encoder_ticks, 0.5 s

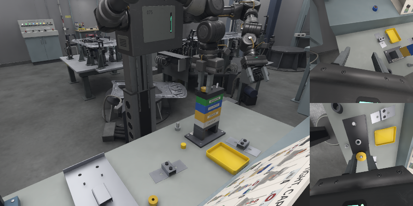R joints 112 9 -120 96 -63 19 -94, 531 -116 249, 0 0 -100, 100 0 0, 27. L joints 95 55 -117 117 -24 -27 -73, 582 234 218, 62 -36 -70, -50 -86 0, 66. Torso joints 892. Base. Camera 953 -681 528, -71 54 -45, 61 79 -2
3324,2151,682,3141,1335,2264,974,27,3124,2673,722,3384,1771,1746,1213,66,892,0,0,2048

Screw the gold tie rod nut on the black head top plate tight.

3268,2176,775,3126,1242,2220,1731,16,3122,2673,722,3382,1774,1747,1211,66,893,0,0,2048
